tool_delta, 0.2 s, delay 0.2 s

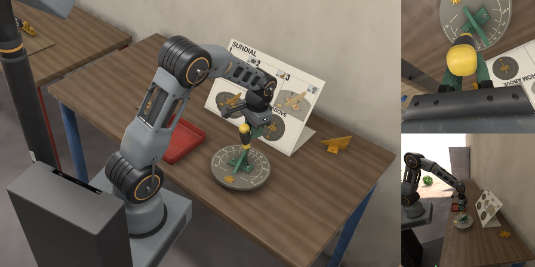R 196 924 1037, 0 100 1, -45 -1 89, 25. Base. Camera 1982, 2 67 74, 100 -3 0

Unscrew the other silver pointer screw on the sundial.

R497500493501500535476 B500500500
